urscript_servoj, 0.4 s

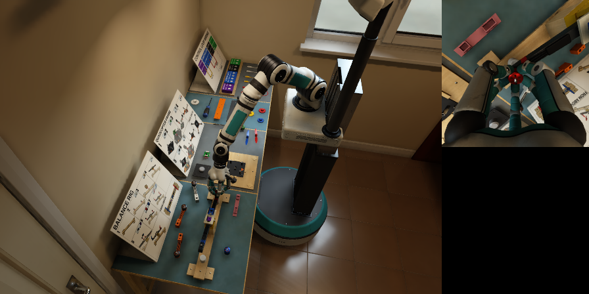R joints -45 48 100 46 22 5, 436 477 99, 0 38 -93, 100 -1 -1, 20, tips 0 -18 146, 18 -6 147, 10 15 146, -11 14 146, -17 -5 145. Torso joints 780. Base. Camera 273 1276 1378, 12 -64 -76, -98 -19 1
servoj([-0.7922, 0.8311, 1.7529, 0.7950, 0.3835, 0.0798])
rq_move(223)
set_thumb([0.000, -0.018, 0.146])
set_index([0.018, -0.006, 0.147])
set_middle([0.010, 0.015, 0.146])
set_ring([-0.011, 0.014, 0.146])
set_little([-0.017, -0.005, 0.145])
set_torso([0.780])
set_base([0.000, 0.000, 0.0000])

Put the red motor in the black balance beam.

servoj([-0.7892, 0.8183, 1.7649, 0.8002, 0.3856, 0.0733])
rq_move(238)
set_thumb([0.000, 0.004, 0.133])
set_index([-0.013, 0.004, 0.125])
set_middle([-0.008, -0.011, 0.125])
set_ring([0.009, -0.011, 0.125])
set_little([0.010, 0.004, 0.126])
set_base([0.000, 0.000, -0.0006])
